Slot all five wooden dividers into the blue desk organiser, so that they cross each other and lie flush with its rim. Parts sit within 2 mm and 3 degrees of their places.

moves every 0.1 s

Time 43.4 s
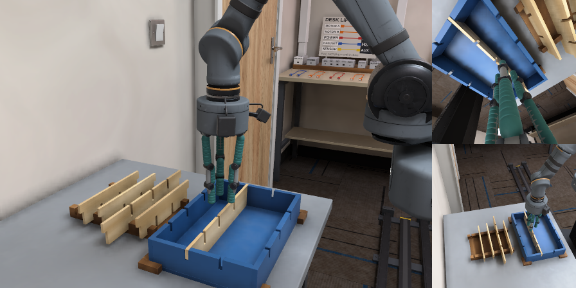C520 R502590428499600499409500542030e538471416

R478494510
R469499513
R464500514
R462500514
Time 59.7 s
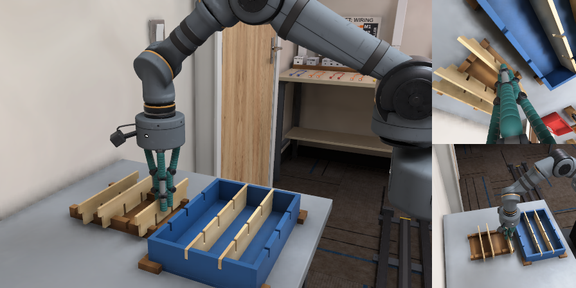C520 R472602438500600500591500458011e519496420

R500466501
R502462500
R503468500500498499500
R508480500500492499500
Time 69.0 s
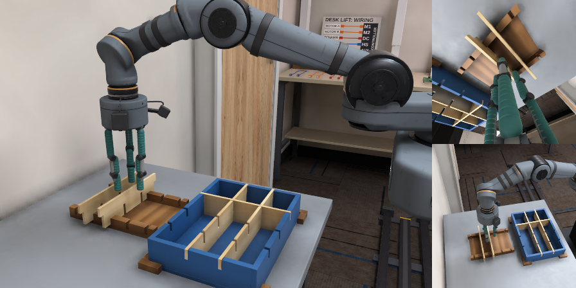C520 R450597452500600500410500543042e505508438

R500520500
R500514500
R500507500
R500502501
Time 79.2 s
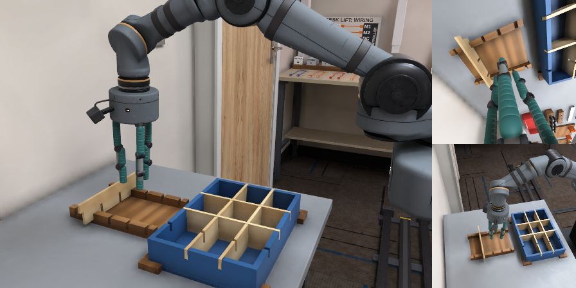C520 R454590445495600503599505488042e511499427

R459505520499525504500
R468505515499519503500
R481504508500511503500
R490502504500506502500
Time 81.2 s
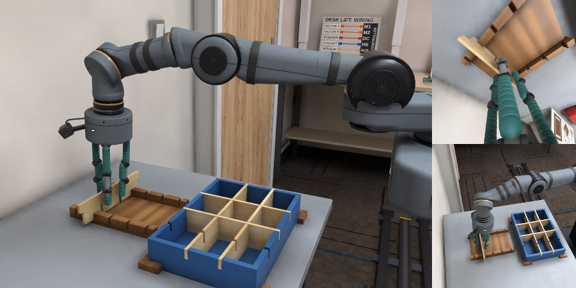C520 R439603452492600504590508458042e501523435

R500500500500500500460
R500501500500500500460
hold
R500500500
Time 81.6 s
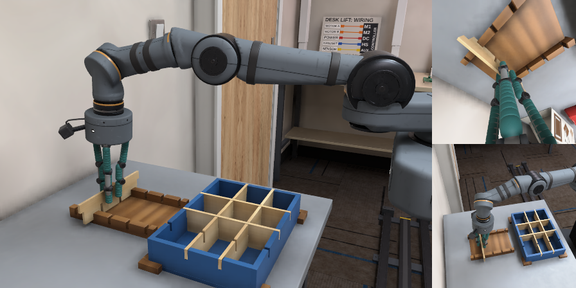C520 R439603452492600504590508458019e501524435

hold
hold
hold
hold
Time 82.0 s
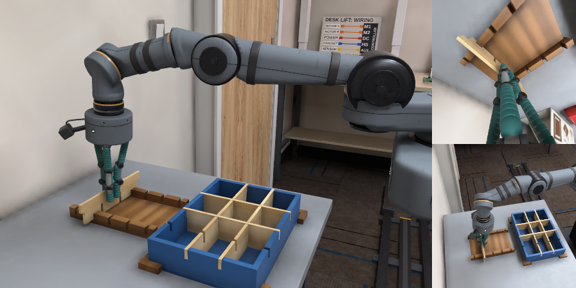C520 R439603451493600503590508458011e501524436

hold
hold
hold
R499495502
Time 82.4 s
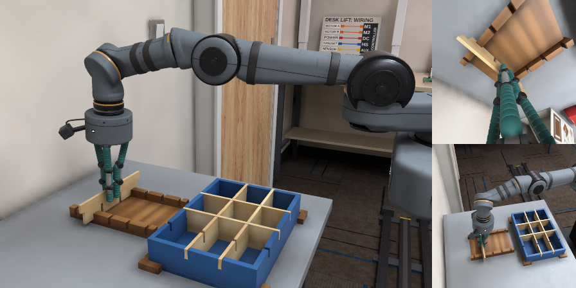C520 R439603451493600503590508458011e501524436

R499488501
R499475501
R500465501
R501462500
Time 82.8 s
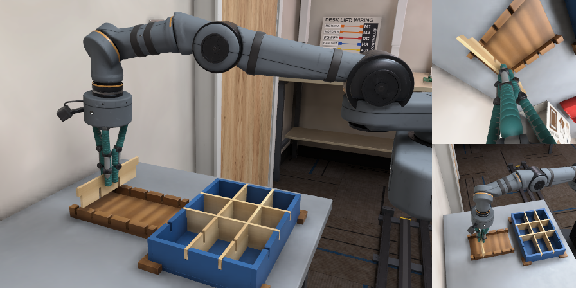C520 R439591452492600504590509458011e502518436

R502466499500499500500
R507478496500496499500
R512490491500492499500e509473486
R520497483501485499500e516465476
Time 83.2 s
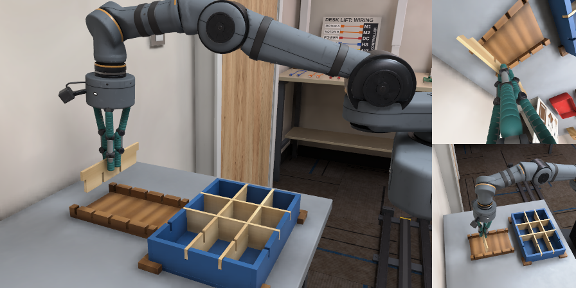C520 R442583449492600503594508466011e505509434

R529499476502480498500
R537500472502475498500
R541501471502472498500
R541500470502472497500
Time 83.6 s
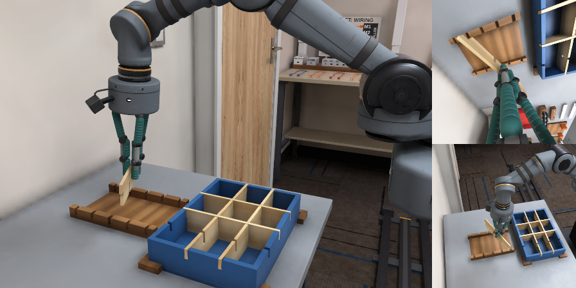C520 R458583437491600503600508505011e516491422

R540499469502472496500
R542501468502471496500
R543502468501471497500
R542501468501472497500
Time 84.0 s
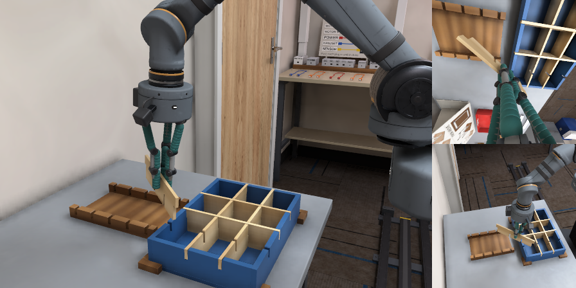C520 R476583423493600503588505547011e528479411

R541501468501471496500
R541500468501471496500
R540500469501472497500
R536502473501476498500
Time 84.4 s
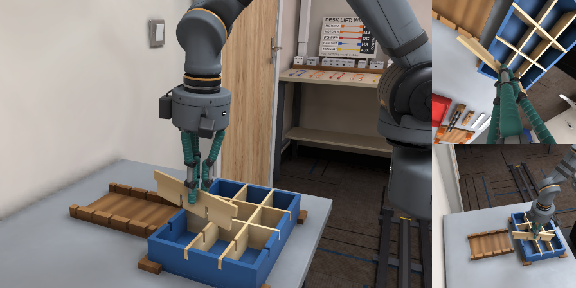C520 R494583410495600502560501580011e540471402

R531505477500479498500
R521508484500485498500
R512508490500491498500
R506507495500495499500
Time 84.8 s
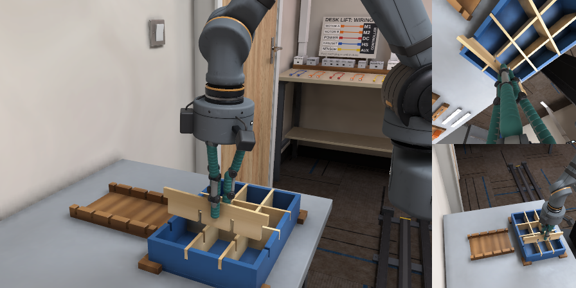C520 R502586404496600502544500590011e544469398

R502504499
hold
hold
R500500500
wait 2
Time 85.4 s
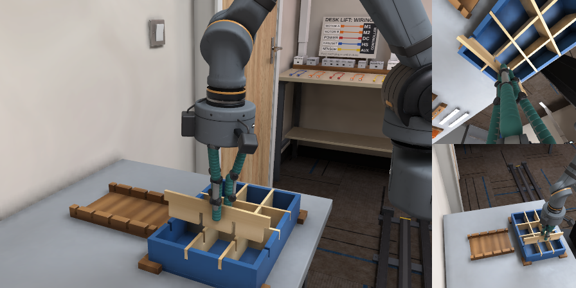C520 R502587404496600502542500591011e544469398

R501504500
R503507499
R502509499
R501509500
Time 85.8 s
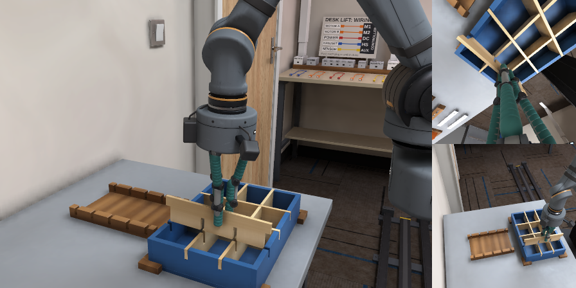C520 R503590403496600502542500591011e543470398

R500509501
R500509501
R500508500
R500506500
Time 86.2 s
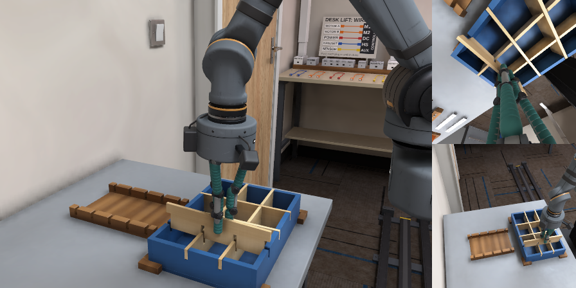C520 R503594404496600502542500591011e540472398

R499505500
R499504500
R500503499
R501502499
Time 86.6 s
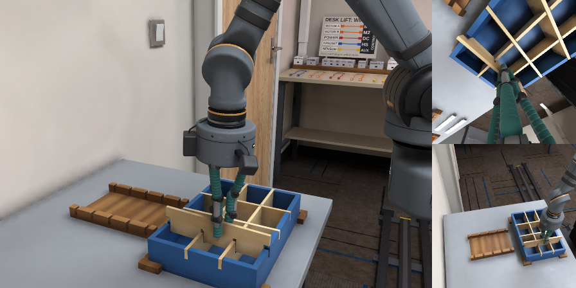C520 R503596403496600502542500591011e539473398

R501502500
R501502500500501499500
R500503500
R500503500499500498500
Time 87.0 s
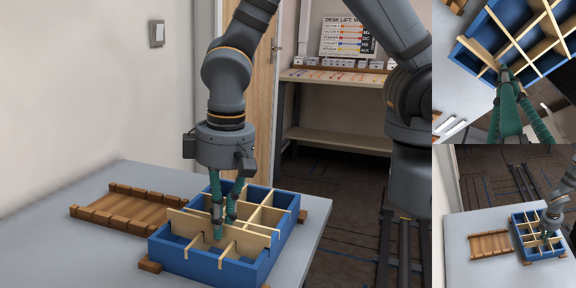C520 R503597403497600502543500590011e538474398

R499503500
R499503500499500499500
R499503500499500499500
R500504500
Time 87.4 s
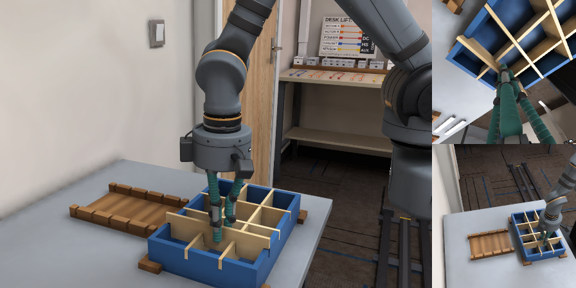C520 R503598403500600500543500591011e535475399

R500505501
R500505501
R500507500
R500509500
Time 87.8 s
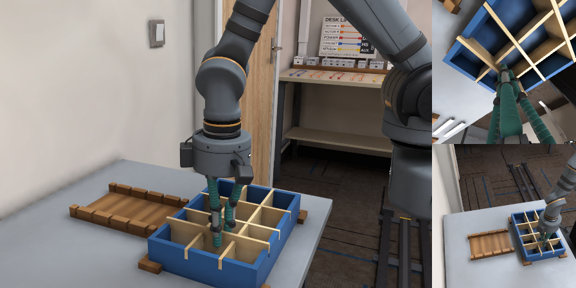C520 R503601404500600500543500591011e534477400

R500509500
R500507500
R500504500
hold
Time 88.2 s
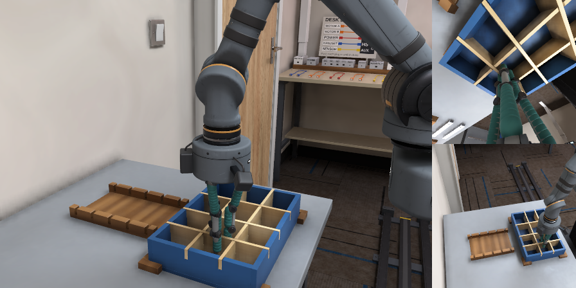C520 R503603404500600500543500590011e532478400

hold
R500502500500500499514
R500502500500500499513
hold
R500502500500500500500
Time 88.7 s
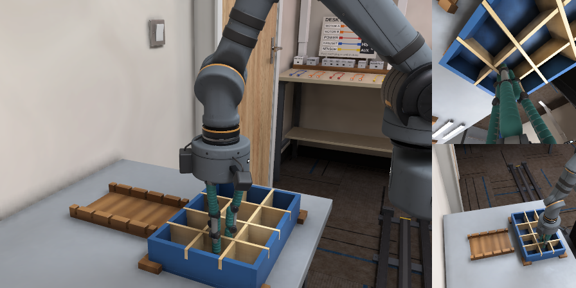C520 R503603404500600500543500590021e532478400

hold
hold
hold
hold
hold
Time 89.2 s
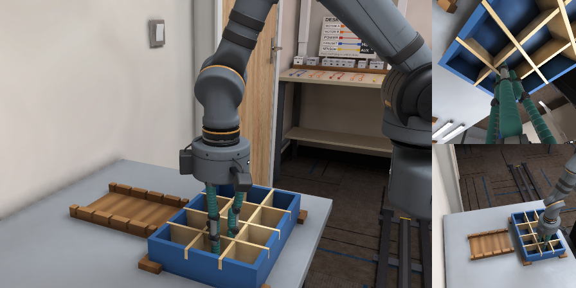C520 R503604404500600500543500590024e531479400

R500497499
R500492499
R501480500
R500467501
